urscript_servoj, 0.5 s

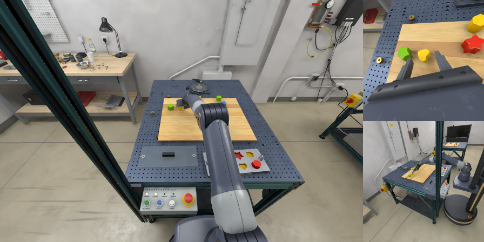R joints -8 70 37 21 29 152, 850 153 89, 68 27 -68, 37 -93 -1, 59. Torso joints 480. Base. Head 0 43. Camera 25 154 691, 73 0 -68, 0 -100 0
servoj([-0.1434, 1.2172, 0.6488, 0.3687, 0.4996, 2.6604])
rq_move(118)
set_torso([0.480])
set_base([0.000, 0.000, 0.0000])
set_head([0.0012, 0.7495])

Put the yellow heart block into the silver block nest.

servoj([-0.1458, 1.2813, 0.5584, 0.3591, 0.5269, 2.6688])
set_base([0.000, 0.000, -0.0006])
